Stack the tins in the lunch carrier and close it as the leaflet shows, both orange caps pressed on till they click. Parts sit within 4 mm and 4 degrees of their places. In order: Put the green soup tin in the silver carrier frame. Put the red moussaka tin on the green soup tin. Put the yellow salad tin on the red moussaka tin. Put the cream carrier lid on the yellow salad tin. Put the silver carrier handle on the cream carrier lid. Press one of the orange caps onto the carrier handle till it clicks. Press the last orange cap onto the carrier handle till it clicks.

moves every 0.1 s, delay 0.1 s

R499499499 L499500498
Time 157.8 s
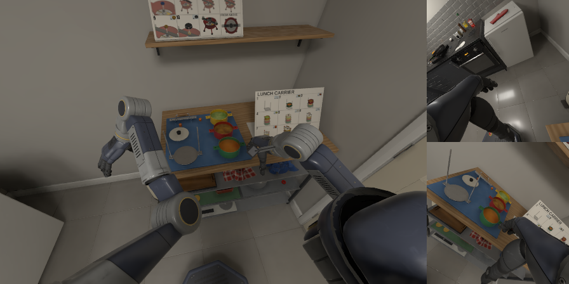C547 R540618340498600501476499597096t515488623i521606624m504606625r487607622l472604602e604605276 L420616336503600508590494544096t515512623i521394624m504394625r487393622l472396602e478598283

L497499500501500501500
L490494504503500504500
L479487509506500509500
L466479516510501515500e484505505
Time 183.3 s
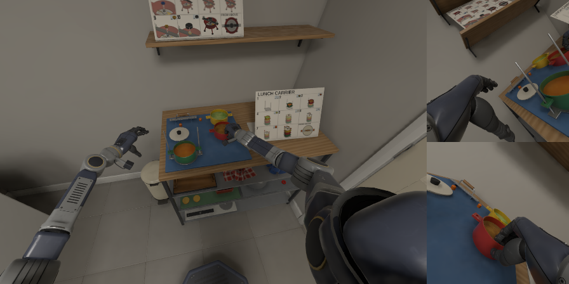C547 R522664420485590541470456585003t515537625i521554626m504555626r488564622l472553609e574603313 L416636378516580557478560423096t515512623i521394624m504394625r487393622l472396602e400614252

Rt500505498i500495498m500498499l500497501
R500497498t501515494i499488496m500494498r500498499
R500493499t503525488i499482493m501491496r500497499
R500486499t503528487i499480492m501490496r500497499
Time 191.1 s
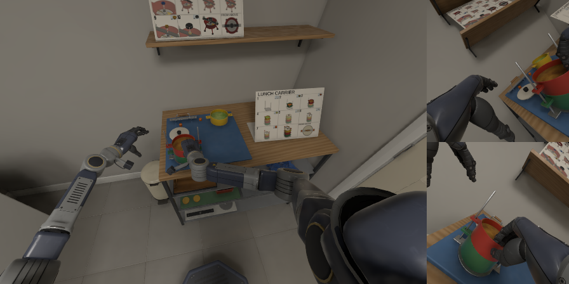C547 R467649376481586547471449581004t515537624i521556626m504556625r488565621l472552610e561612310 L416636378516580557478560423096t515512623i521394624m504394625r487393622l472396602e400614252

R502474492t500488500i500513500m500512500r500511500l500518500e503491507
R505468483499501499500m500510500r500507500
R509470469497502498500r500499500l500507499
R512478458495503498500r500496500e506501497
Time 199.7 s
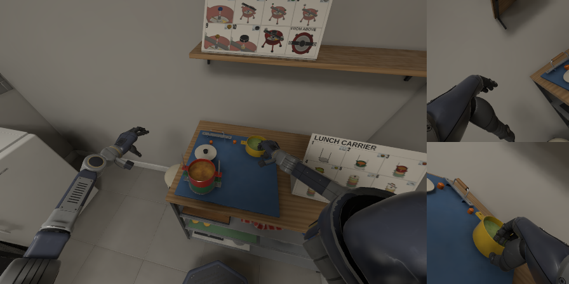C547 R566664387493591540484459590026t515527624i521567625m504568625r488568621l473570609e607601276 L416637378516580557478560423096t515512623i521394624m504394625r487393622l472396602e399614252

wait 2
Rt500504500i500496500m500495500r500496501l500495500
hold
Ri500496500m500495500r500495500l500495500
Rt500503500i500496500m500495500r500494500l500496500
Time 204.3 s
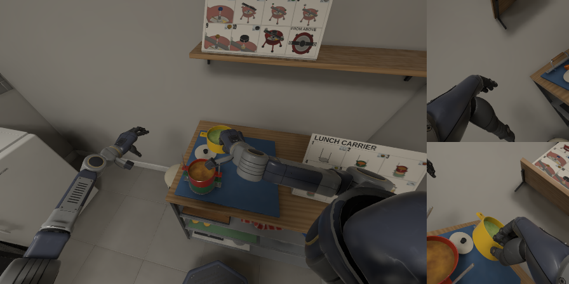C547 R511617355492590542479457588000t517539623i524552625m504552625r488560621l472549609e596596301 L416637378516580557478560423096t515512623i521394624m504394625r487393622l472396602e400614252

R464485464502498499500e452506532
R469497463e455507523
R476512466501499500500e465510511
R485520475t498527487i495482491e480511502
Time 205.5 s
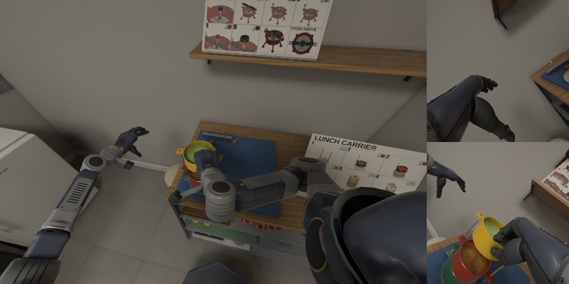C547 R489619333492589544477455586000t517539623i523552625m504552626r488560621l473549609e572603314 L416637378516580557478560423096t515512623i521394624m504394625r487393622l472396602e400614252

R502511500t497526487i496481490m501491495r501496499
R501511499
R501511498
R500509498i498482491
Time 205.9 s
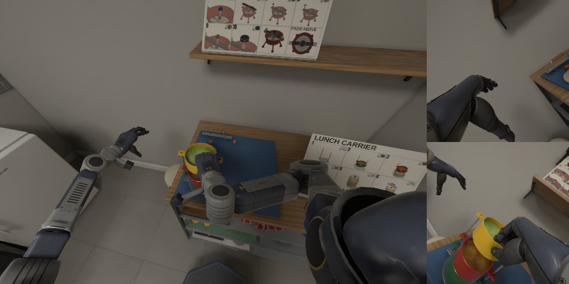C547 R490624334492589544478455586000t516539623i521552625m504552626r488559621l473549609e574604312 L416637378516580557478560423096t515512623i521394624m504394625r487393622l472396602e400614252

R501505499
hold
hold
hold
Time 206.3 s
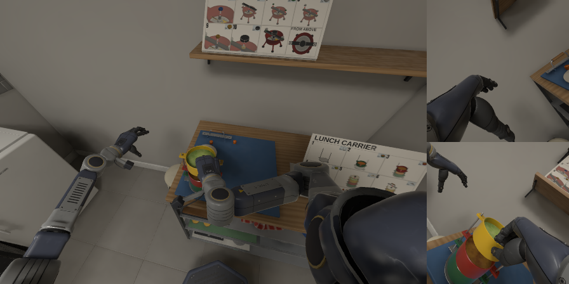C547 R490627334492589544478455586000t515539623i521552625m504552626r489559621l473549609e575605311 L416637378516580557478560423096t515512623i521394624m504394625r487393622l472396602e400614252

R500504498502499500500
R500511498503498500500
R501517498503498501500e506498498
R502519498e505498499
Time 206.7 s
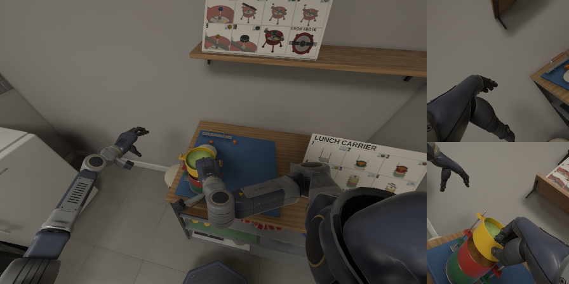C547 R490629334491588546476453585000t515539623i521552625m504552626r489559621l473549609e576605311 L416637378516580557478560423096t515512623i521394624m504394625r487393622l472396602e400614252

R501516499
R500511499
R500505498
hold
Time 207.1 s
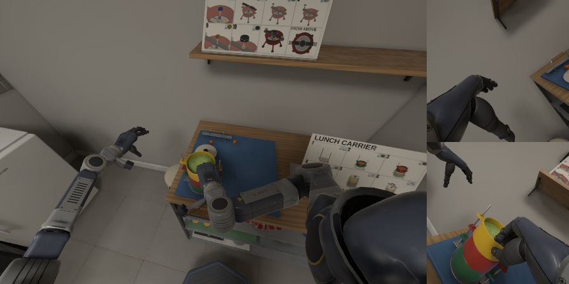C547 R490637334490588547476452585000t515539623i521553625m504552626r489559621l473549609e577605310 L416637378516580557478560423096t515512623i521394624m504394625r487393622l472396602e400614252

hold
R500500499t499513495i499491496m500496498r500498499
R500499500t500499500i500499500m500499500r500500501
Rt500498500i500501500m500501500r500502500l500502500
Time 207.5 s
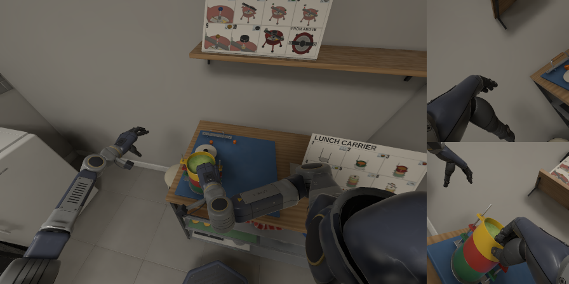C547 R490637334490588547476452585000t515539623i520553625m504552626r489559621l473549609e577605310 L416637378516580557478560423096t515512623i521394624m504394625r487393622l472396602e400614252

R501498499t500498500i500502500m500503500r500503500l500503500
R501492499500500500500t500497500i500504500m500504500r500504499l500504500
R501484500t500493500i500511500m500511499r500508500l500512500
R501475503t500484501i500517500m500514500r500515500l499521500
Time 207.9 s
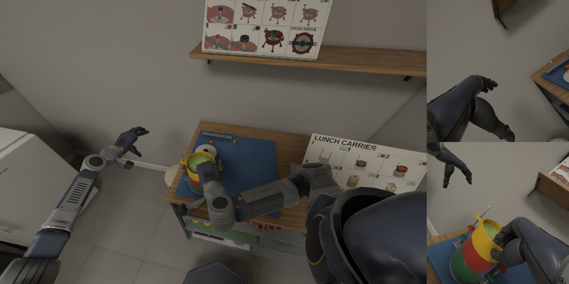C547 R490635334490588547476452585007t515535623i520557626m504556626r489563621l473553609e577605310 L416637378516580557478560423096t515512623i521394624m504394625r487393622l472396602e400614252

R502469509499498499500i500515500m500516500r499513500l499517500
R503472525498495498500r499506500l500509500e515477509
R504480541497492498500r499499500l501506500e525468507
R506490549497489497500e529466502
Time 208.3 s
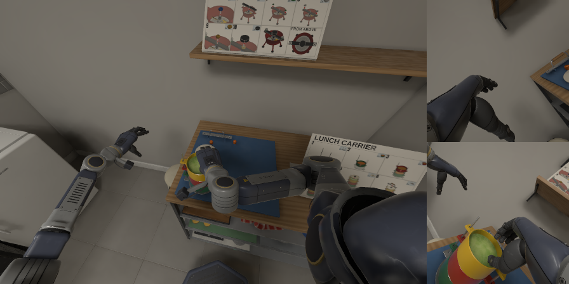C546 R491623342489589544471455584038t515520624i520573626m504573626r488576621l472572609e580599313 L416637378516580557478560423096t515512623i521394624m504394625r487393622l472396602e400614252

R506498550496488497500e526467500
R505504548495486497500e520467501
R504508544495485497500e513466504
R503512538495485497500
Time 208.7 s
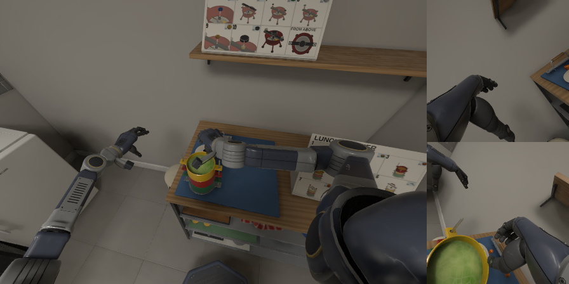C547 R492623363487593535452463580039t515520624i520574626m504574626r487574621l473576610e590585314 L416637378516580557478560423096t515512623i521394624m504394625r487393622l472396602e400614252

R502515532495484496500
R501517527494484496500
R500519523494485497500
R499516517496488498500e472451518
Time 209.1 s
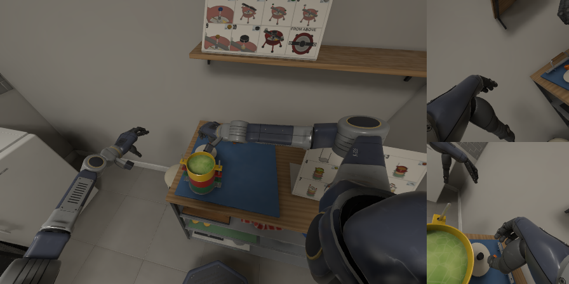C547 R492630376485596523433473569039t515520624i520574626m504574626r487574621l473576610e589568318 L416637378516580557478560423096t515512623i521394624m504394625r487393622l472396602e400614252

R499515510497491498500e463448517
R499512510498493498500e450447515
R499509513499494499500e438451512
R499507512499494499500e450473508
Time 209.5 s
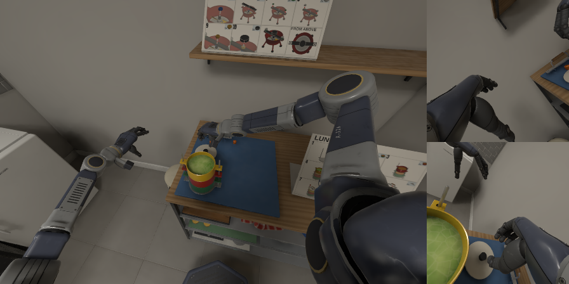C547 R492637382485597517423478560039t515520624i520574626m504574626r487574621l473576610e574546325 L416637378516580557478560423096t515512623i521394624m504394625r487393622l472396602e400614252

R498510507497493498500e475498505
R500514507497494498500e487513506
R500514508498495498500e488515506
R499513507498495498500e490517506
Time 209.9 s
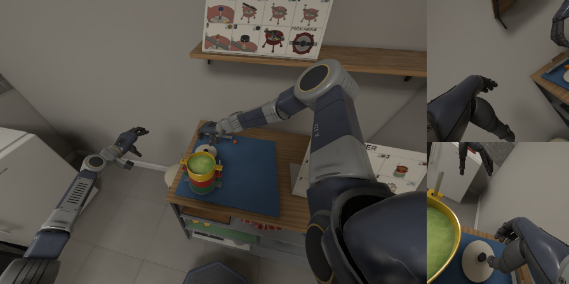C547 R491641386486598513417481553039t515520624i520574626m504574626r487574621l473576610e561541328 L416637378516580557478560423096t515512623i521394624m504394625r487393622l472396602e400614252

R497518510497493498500e487525507
R495529515497491498500e480541509
R496533514497492498500e481546507
R499527508498495499500e490538502
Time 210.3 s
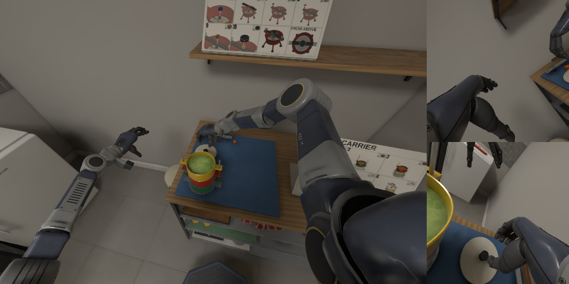C547 R489652392489599506411487543039t515520624i520574626m504574626r487574621l473576610e554552331 L416636378516580557478560423096t515512623i521394624m504394625r487393622l472396602e400613252

R501515503e497522499
R501505499501500500500e499510500
hold
hold
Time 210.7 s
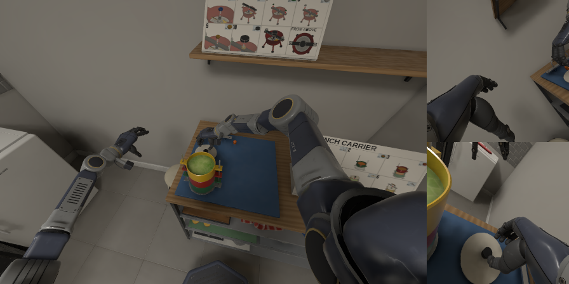C547 R489658394489599505409488541039t515520624i520574626m504574626r487574621l473576610e552563332 L416637378516580557478560423096t515512623i521394624m504394625r487393622l472396602e400613251

hold
hold
R500506499
R500512499
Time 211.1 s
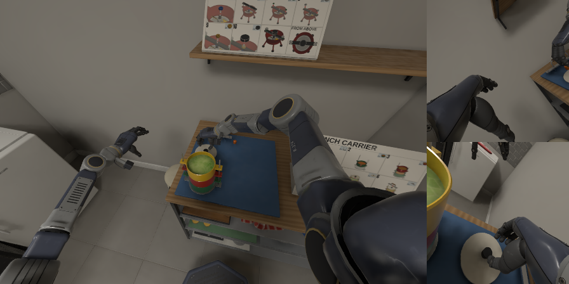C547 R489658394489599505409488541039t515520624i520574626m504574626r487574621l473576610e553563332 L416636378516580557478560423096t515512623i521394624m504394625r487393622l472396602e400614252

R500516498e498523499
R501518499e500526497
R502517499e497524498
R500513499500500500500e496519497
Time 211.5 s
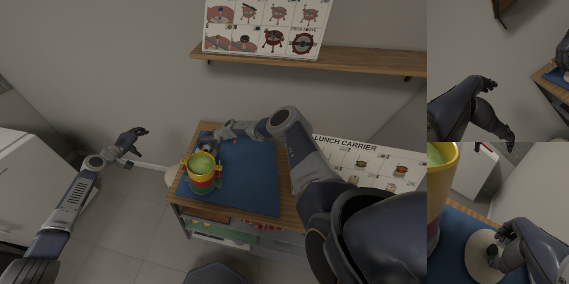C547 R489665394489599505409488541039t515520624i520574626m504574626r487574621l473576610e552571331 L416637378516580557478560423096t515512623i521394624m504394625r487393622l472396602e400614252

R500506499e497512498
R501502498e497505499
Rt499500500
R500502498
